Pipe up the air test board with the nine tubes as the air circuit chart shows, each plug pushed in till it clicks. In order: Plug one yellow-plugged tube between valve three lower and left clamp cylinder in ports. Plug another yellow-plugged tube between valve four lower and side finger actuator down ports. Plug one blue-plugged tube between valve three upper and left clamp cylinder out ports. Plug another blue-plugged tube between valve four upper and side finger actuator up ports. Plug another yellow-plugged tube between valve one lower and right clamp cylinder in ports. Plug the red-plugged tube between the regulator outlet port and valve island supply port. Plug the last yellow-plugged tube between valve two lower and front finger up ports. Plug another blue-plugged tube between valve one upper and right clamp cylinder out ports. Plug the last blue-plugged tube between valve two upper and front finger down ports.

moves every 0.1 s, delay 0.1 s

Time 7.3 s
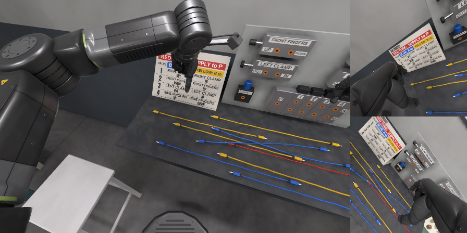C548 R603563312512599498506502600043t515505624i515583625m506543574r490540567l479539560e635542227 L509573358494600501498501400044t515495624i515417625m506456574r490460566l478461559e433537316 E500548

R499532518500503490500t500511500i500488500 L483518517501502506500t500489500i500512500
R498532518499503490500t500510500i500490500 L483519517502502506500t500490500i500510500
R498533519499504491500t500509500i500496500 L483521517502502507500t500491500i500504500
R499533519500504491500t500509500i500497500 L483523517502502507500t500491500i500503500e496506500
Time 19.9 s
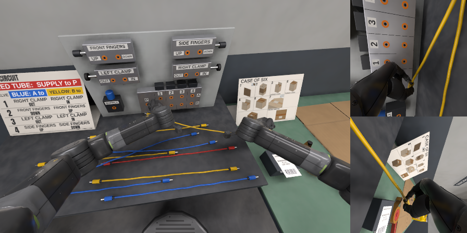C548 R602636342568571482531495595003t514534624i517558626m506545562r490543556l478542551e616592271 L467636377434571526469506405003t513466624i516442626m506455563r490457555l478458551e425601298 E500548

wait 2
R499484503500492500500 L496488497501504499500
R498470507501485501500 L494477494501508498500
R496463509501481501500t503515496i501486495 L491471492502510497500t501485496i503515495
R494466509501481501500t503514496i501487495 L492472492502511497500t501487496i503514495
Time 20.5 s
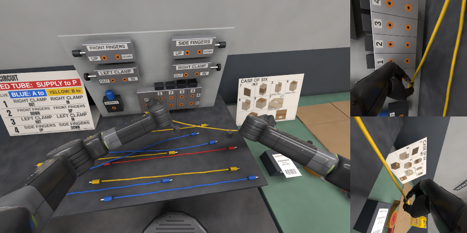C548 R602631344569571489521494598003t514534624i517558626m506545562r490543556l478542551e619589270 L466632376436571530464507407003t513466624i516442626m506455563r490457555l478458551e421600298 E500548

R493469509501481501500t503515496i501486495 L491473493501511497500t501485496i502515495
R492471509501481502500 L492474494501510498500t501487496i501514495
R490474509501481502500 L492476494501510498500t503484495i502517494
R488476508501481501500t503517494i503483493 L492476493502510497500t503487496i503514495
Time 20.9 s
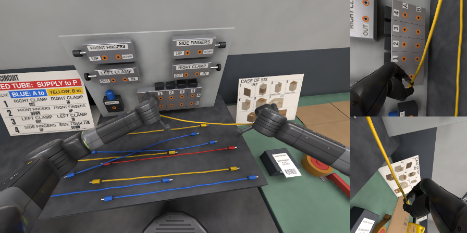C548 R600618349569572509494494600003t514534624i516558626m506545562r490543556l478542551e625581266 L464622374444573540451510414003t512466624i516442626m506455563r490457555l478458551e410597296 E500548

R486478508501480501500t503520493i504480492 L491477493502510497500e474486493
R484480508501480501500t502513496i502487495r500500499 L491477493501510497500
R482484507501481502500t502516495i502484494 L491479493501511497500i501514495
R479487507501481502500t502513496i500486495 L492480493501511497500
